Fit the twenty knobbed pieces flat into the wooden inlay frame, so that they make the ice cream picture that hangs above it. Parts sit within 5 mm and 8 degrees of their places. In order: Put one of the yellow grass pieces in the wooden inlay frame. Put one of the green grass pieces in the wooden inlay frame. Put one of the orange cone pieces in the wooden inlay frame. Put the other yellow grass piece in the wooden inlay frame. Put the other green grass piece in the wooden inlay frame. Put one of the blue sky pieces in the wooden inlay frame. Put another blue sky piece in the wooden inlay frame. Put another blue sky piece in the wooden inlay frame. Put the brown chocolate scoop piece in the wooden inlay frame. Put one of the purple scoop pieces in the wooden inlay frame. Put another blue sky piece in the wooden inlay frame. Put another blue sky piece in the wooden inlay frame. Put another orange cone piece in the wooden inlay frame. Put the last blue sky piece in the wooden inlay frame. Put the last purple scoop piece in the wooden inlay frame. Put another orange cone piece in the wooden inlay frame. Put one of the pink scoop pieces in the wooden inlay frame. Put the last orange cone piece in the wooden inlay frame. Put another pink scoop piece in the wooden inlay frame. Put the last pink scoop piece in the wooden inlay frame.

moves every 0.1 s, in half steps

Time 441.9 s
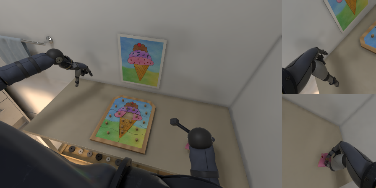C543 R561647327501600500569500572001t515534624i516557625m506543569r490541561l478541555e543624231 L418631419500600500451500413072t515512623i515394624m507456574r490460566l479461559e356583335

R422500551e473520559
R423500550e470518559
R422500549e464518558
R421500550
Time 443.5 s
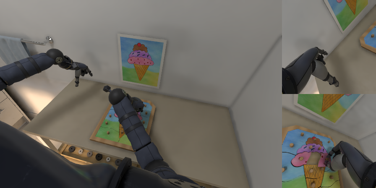C543 R492648371500600498567501574001t515534624i516557625m506543569r490541561l478541555e517623286 L418631419500600500451500413072t515512623i515394624m507456574r490460566l479461559e356583335

R446518534e500470550 L500500500
R471526519e507480529
R492528504e510494507
R501518498
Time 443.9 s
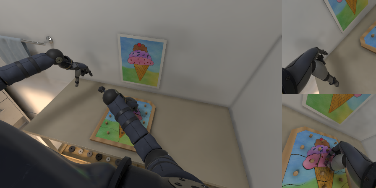C543 R486653375500600498567501574001t515534624i516557625m506543569r490541561l478541555e517619293 L418631419500600500451500413072t515512623i515394624m507456574r490460566l479461559e356583335

hold
hold
hold
hold
R501500498
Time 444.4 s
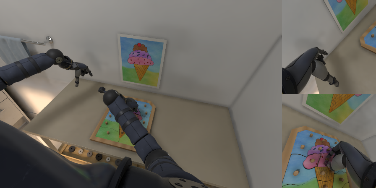C543 R486653375500600498567502574001t515534624i516557625m506543569r490541561l478541555e517619293 L418631419500600500451500413072t515512623i515394624m507456574r490460566l479461559e356583335

hold
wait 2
R502500501499500497500
R502502504498500496500
hold
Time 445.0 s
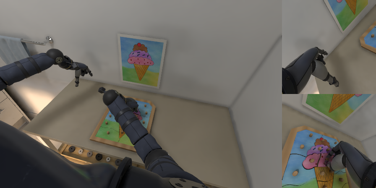C543 R486654375501600497567501574001t515534624i516557625m506543569r490541561l478541555e517619293 L418631419500600500451500413072t515512623i515394624m507456574r490460566l479461559e356583335

R502504501
hold
hold
hold
hold
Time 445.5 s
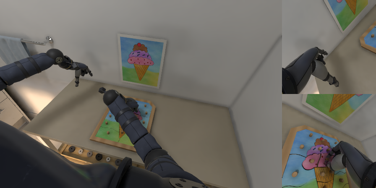C543 R487654375501600497567501574001t515534624i516557625m506543569r490541561l478541555e517619293 L418631419500600500451500413072t515512623i515394624m507456574r490460566l479461559e356583335

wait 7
R498500499
Re504496508
R498502499
Re511494509
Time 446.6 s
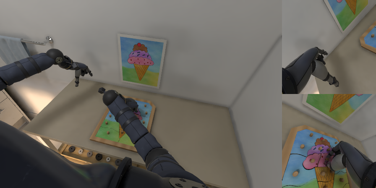C543 R486655375501600497567501574001t515534624i516557625m506543569r490541561l478541555e518618294 L418631419500600500451500413072t515512623i515394624m507456574r490460566l479461559e356583335

R500504500
R502504501
R500504500
hold
